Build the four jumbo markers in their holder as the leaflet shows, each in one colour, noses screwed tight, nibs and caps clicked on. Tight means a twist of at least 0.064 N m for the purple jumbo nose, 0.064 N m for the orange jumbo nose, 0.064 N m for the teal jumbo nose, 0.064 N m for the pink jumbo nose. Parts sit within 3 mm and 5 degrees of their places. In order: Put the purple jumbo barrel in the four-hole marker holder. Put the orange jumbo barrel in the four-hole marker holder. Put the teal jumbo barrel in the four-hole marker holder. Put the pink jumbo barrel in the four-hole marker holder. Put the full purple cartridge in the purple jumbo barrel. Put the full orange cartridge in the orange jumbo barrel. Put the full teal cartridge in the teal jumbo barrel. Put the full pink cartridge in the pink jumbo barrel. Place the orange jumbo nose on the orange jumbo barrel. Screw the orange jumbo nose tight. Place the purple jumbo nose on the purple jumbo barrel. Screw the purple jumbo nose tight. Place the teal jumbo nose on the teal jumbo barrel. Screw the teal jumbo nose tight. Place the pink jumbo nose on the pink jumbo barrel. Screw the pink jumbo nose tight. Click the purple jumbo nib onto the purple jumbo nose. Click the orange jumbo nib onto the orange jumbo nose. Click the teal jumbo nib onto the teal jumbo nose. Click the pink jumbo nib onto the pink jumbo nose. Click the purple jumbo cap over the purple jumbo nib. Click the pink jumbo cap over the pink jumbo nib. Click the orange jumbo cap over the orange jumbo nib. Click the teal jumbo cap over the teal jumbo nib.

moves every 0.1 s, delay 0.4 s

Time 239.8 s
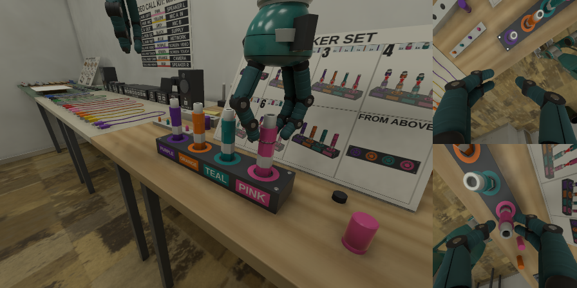C524 R521523313500600500588500548031t500475646i512523646m488524647e570455258 L458492351500600500518500402035t500527645i512474647m488474647e395443311 E540525

R501499500500445501500
R501500500500449500500
R500500500500468500500
R500500500500489500500
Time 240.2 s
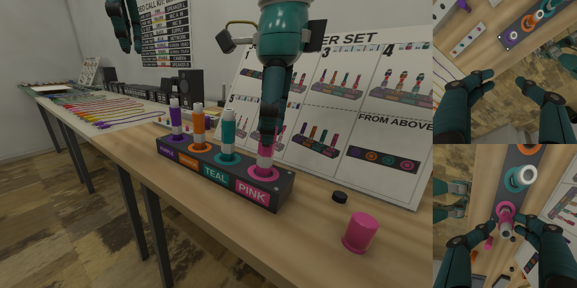C524 R521523313500600500523500597031t500475646i512523646m488524647e571457258 L458492351500600500518500402035t500527645i512474647m488474647e395443311 E540525

hold
R500500500
Rt500504500i500496500m500496500
R500500500500504500500t500512500i500489500m500488500
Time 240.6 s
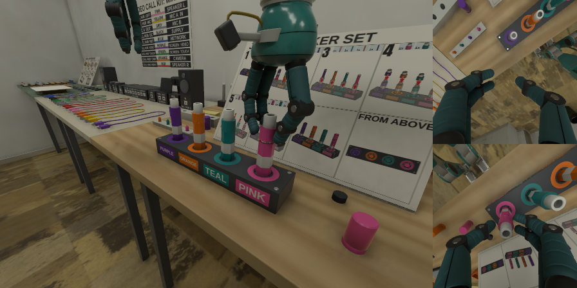C524 R521523313500600500465500594031t500475646i512523646m488524647e571459258 L458492351500600500518500402035t500527645i512474647m488474647e395443311 E540525

R500500500500511500500t500504499i500497499m500497499
R499500499500528500500t500502500i500498500m500498500
R499500499500545500500t500504498i500497499m500497499e499494500
R499500500500553500500t500511497i500492498m500492498
R499500500500555500500t500515494i500489496m500487496
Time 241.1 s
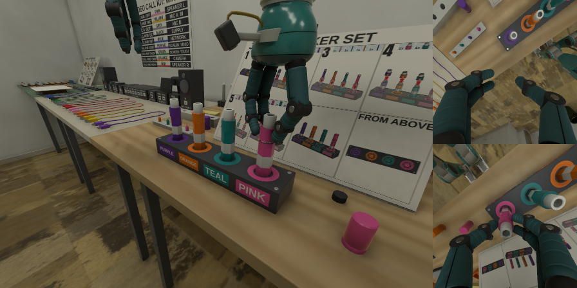C524 R522523313500600500469500595019t500482646i512518647m488518647e571459258 L458492351500600500518500402035t500527645i512474647m488474647e395443311 E540525

R499500500500555500500t500515494i500489496
R500500500500555500500
R499500500500555500500m500488496
R499500499500555500500
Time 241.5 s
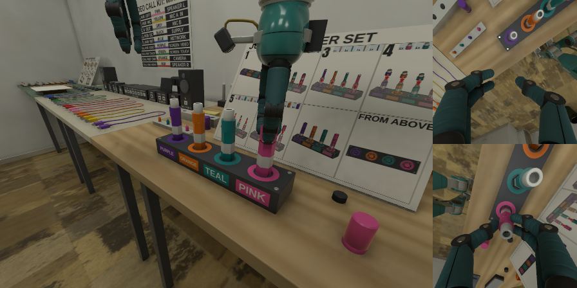C524 R521523313500600500535500594017t500483645i512517646m488517646e571457258 L458492351500600500518500402035t500527645i512474647m488474647e395443311 E540525

R499500500500555500500e497492500
R500500501500555500500
R499500500500555500500
R499500500500555500500
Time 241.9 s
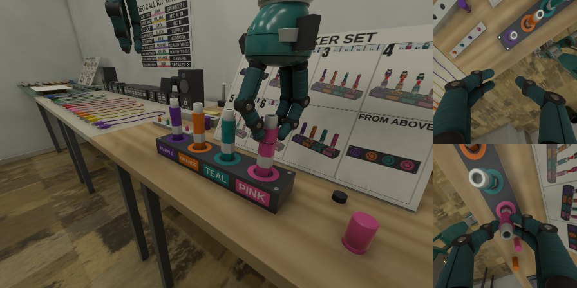C524 R521523313500600500593500537016t500484645i512516646m488517646e570456258 L458492351500600500518500402035t500527645i512474647m488474647e395443311 E540525

R500500500500555500500
R500500500500555500500
R500500501500555500500
R500501501500555500500
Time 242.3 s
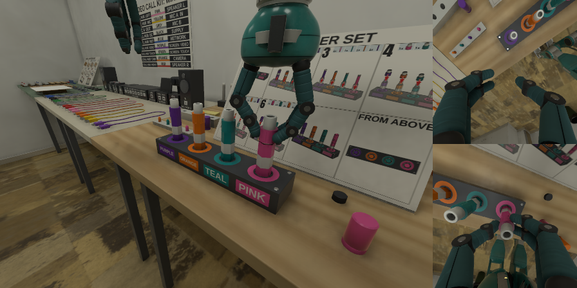C524 R520524313500600500590500456016t500484645i512516646m488517646e569453258 L458492351500600500518500402035t500527645i512474647m488474647e395443311 E540525

R500501500500555500500e495490500
R500501500500555500500
R500501500500555500500
R500501500500555500500
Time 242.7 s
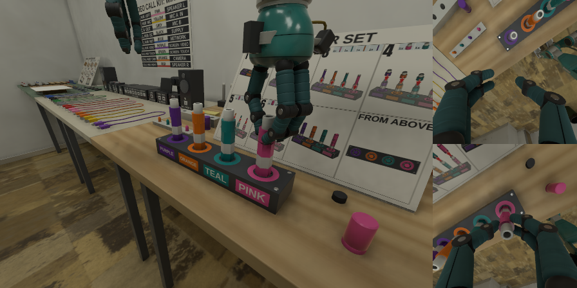C524 R520524314500600500528500404016t500484645i512516646m488517646e568451258 L458492351500600500518500402035t500527645i512474647m488474647e395443311 E540525

R500501500500555500500
R500500500500555500500
R501500500500555500500
R501500500500555500500i500491497m500487495
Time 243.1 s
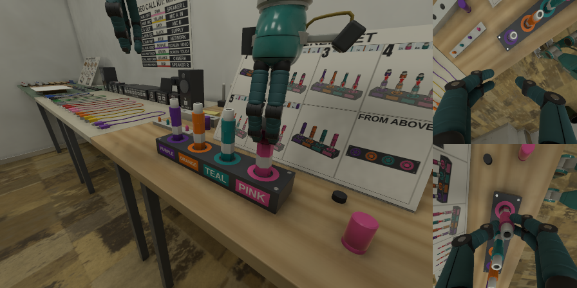C524 R521524314500600500448500415016t500484645i512516646m488517646e566447258 L458492351500600500518500402035t500527645i512474647m488474647e395443311 E540525

R501500500500555500500
R501500500500551500500
R500500500500532500500
R500500500500511500500
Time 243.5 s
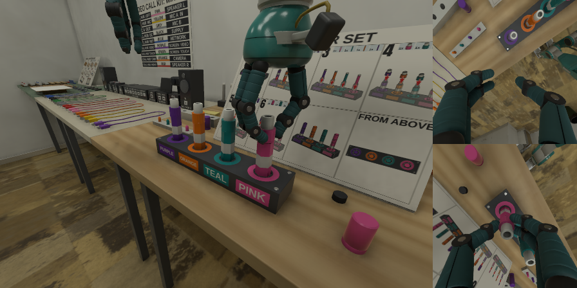C524 R521524314500600500402500481015t500484645i512516646m488517646e565443257 L458492351500600500518500402035t500527645i512474647m488474647e395443311 E540525

hold
hold
R500500500500497500500t500507498i500495499m500493498
R500500500500491500500t500499500i500499500m500499500
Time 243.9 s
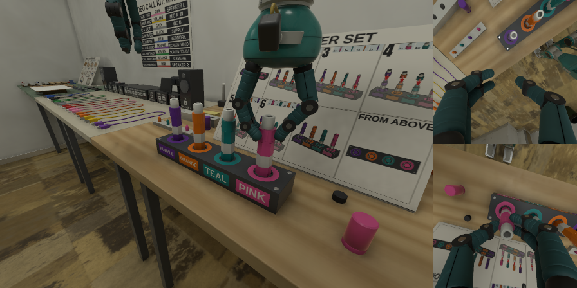C524 R521524313500600500408500539015t500484645i512516646m488517646e562440257 L458492351500600500518500402035t500527645i512474647m488474647e395443311 E540525

R500500500500474500500t500499500i500501500m500501500
R501500500500457500500t500498500i500503500m500503500
R501500500500449501500t500497500i500504500m500504500
R501501500500447501500t500495500i500506500m500506500
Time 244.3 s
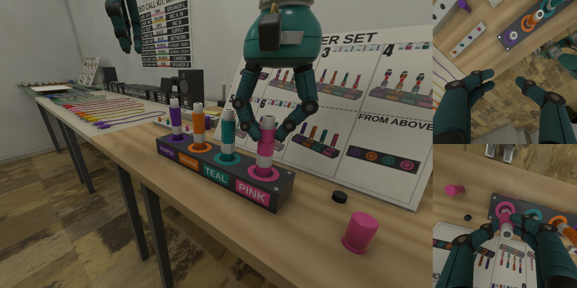C524 R521524313500600500407500536016t500483645i512516646m488517646e562440257 L458492351500600500518500402035t500527645i512474647m488474647e395443311 E540525

R500500500500447500500t500495500
R500500500500447500500m500503500
R499500500500447500500m500501500e503505500
R499500501501448500500
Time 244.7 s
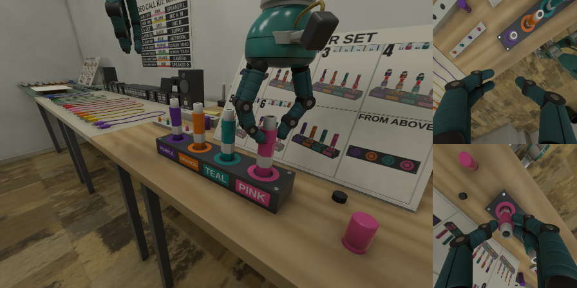C524 R522524313499600500404499473023t500480645i512520646m488520647e565443257 L458492351500600500518500402035t500527645i512474647m488474647e395443311 E540525

R499500500501447500500
R499500500500447500500
R499501500500447500500
R499500500500448500500
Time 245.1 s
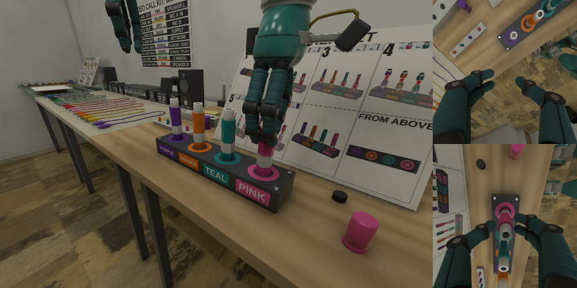C524 R522524313500600500452500412031t500475645i512523646m488524647e567446257 L458492351500600500518500402035t500527645i512474647m488474647e395442311 E540525

R499500499500448500500
R499500499500447500500
R500500499500447500500
R499500499500448500500
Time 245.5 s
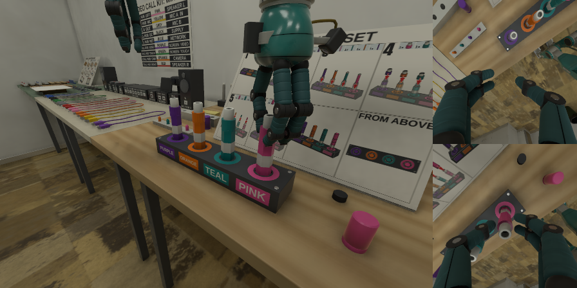C524 R521524313500600500530500405031t500475645i512524646m488524647e569450258 L458492351500600500518500402035t500527645i512474647m488474647e395443311 E540525

R500500499500448500500
R499500499500447500500
R500500499500447500500e502502499
R501500499500451500500
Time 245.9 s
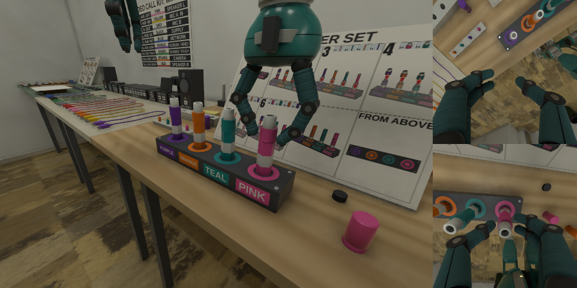C524 R521524313500600500589500454031t500475645i512524646m488524647e570453258 L458492351500600500518500402035t500527645i512474647m488474647e395443311 E540525

R501500500500470500500
R500500500500489501500
hold
hold
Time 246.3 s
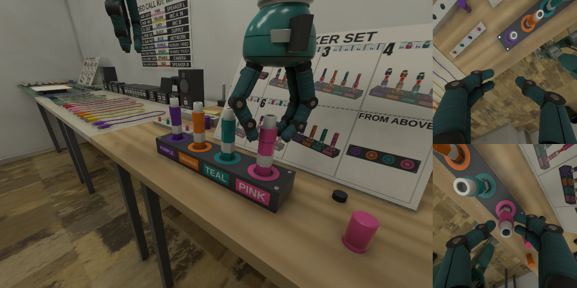C524 R521524313500600500595500531031t500475645i512524646m488524647e570455258 L458492351500600500518500402035t500527645i512474647m488474647e395443311 E540525

R500501500500504500500t500504500i500496500m500496500
R500501500500511500500t500512500i500488500m500488500
R499500501500530500500t500504499i500498499m500497499
R498500501500548500500t500502500i500498500m500498500
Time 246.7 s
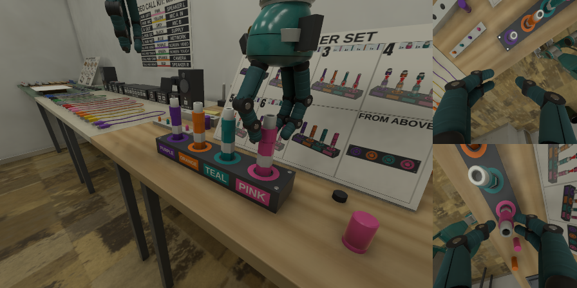C524 R521523312499600500588501548031t500475645i512524646m488524647e571455258 L458492351500600500518500402035t500527645i512474647m488474647e395443311 E540525

R498500501500556500500t500502500i500498500m500499500
R499500501500557500500t500508498i500493499m500493499
R499500501500557500500t500513495i500489497m500489497
R499500501500557500500t500516493i500487495m500488495e495490500
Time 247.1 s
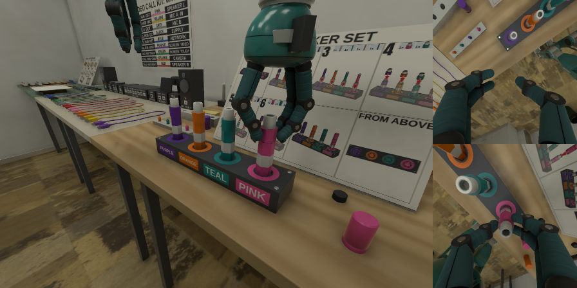C524 R521524313499600500598501518020t500481645i512519646m488518646e571455258 L458492351500600500518500402035t500527645i512474647m488474647e395443311 E540525

R499500501500558500500m500489496
R499500501500558500500i500487495
R500500501500557500500
R500500501501555500500
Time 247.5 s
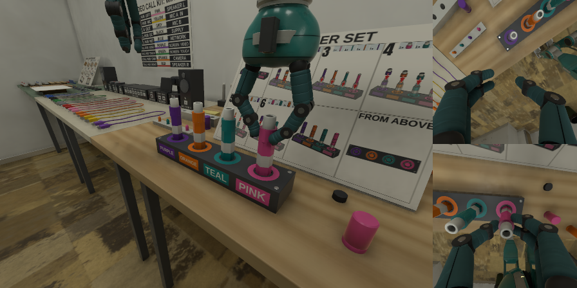C524 R520524313499600500578501437016t500483645i512518647m488516646e570453258 L458492351500600500518500402035t500527645i512474647m488474647e395443311 E540525

R501500501500548500500
R501499500500539500500
R501499500500535500500t500513495i500489496m500492497
R501499501500534500500t500510496i500491497m500494498
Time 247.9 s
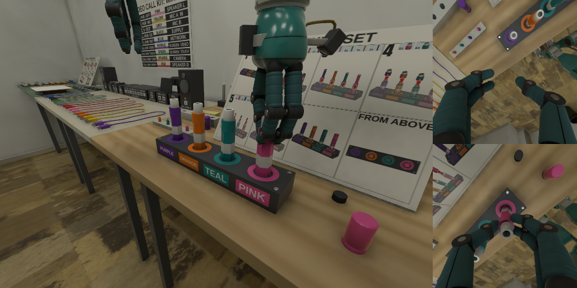C524 R520524314500600501502501400015t500484645i512517646m488515646e567449258 L458492351500600500518500402035t500527645i512474647m488474647e395443311 E540525

R501499501500534500500
R501499500500534500500m500493498
R501500500500534500500t500511496
R501500501501533500500t500513495i500490497m500491497
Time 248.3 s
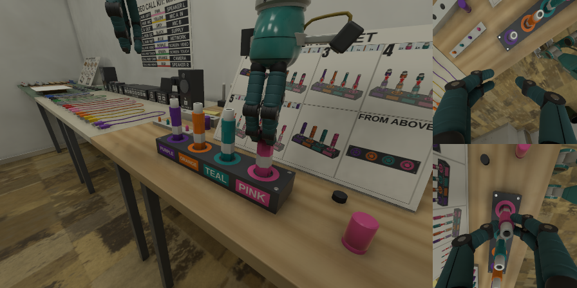C524 R521524314501600501445501416016t500484645i512517646m488515646e566447258 L458492351500600500518500402035t500527645i512474647m488474647e395443311 E540525

R500500501501525500500t500515494i500488496m500489496
R500500501500516500500
R500500501500512500500
R500500500500499500500
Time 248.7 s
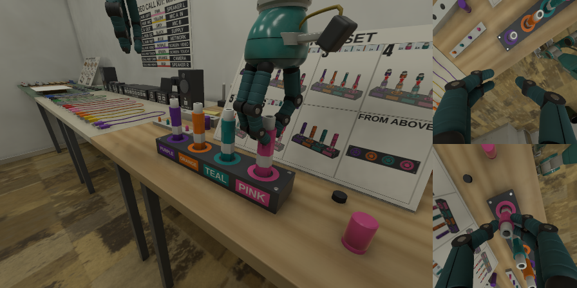C524 R521524314501600500411501454016t500483645i512517646m488516647e565445258 L458492351500600500518500402035t500527645i512474647m488474647e395443311 E540525

hold
hold
hold
hold
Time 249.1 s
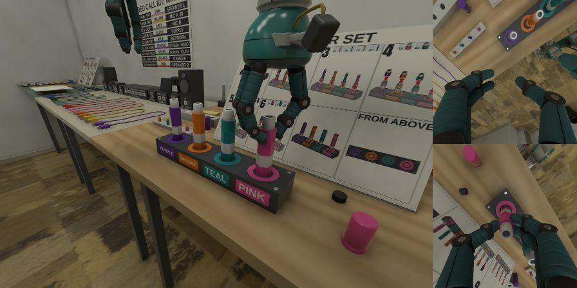C524 R521524314501600500403501475015t500484645i512516646m488516647e564444258 L458492351500600500518500402035t500527645i512474647m488474647e395443311 E540525

Rt500513495i500491497m500490497 L502508509500491501500t500498500i500503500m500503500
R499498501t500505498i500496499m500496499 L505518519501481501500t500496500i500505500m500505500
R499491501t500499500i500501500m500501500 L509526525501473501500t500496500i500505500m500505500
R500482501t500498500i500502500m500502500 L510529528502468502500t500496500i500505500m500504500
R503474501t500498500i500503500m500503500 L509531530502466502500t500498500i500502500
